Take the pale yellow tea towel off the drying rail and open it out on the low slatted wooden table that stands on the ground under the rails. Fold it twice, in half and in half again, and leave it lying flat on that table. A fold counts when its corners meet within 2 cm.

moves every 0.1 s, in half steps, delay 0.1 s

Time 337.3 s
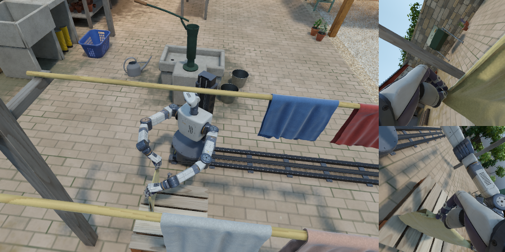C545 R452877506496596472599501489000t510548621i521540622m505554629r487548620l472549609e422852595 L443877445457584467590542490000t515464622i521454624m504456624r488453621l472451609e544860509

hold
R510516498 L512516500
R522534495 L524532499
R536552495 L538550495
R542556495 L544552495e554522488
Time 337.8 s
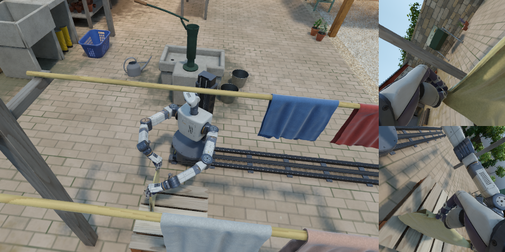C545 R453879505496596472599501489000t510548621i521540622m505554629r487548620l472549609e421854595 L444880445457584467590542490000t515464622i521454624m504456624r488453621l472451609e547862509

R550558495 L552556495502500498500e560524488
R554558494498498500500 L556556494
R558556494 L558556492502500496500
R558554494498500500500e508524492 L560554492502500496500
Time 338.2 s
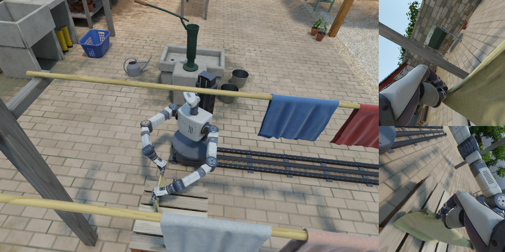C545 R462890504496596472599501489000t510548621i521540622m505554629r487548620l472549609e422859594 L454890444458585468591541491000t515464622i521454624m504456624r488453621l472451609e558867507

R562552494498500498500e510518492 L560554492502502496500
R562552494496500500500 L560554494502502496500
R562554492 L560554492
R560552492 L560552492502500496500
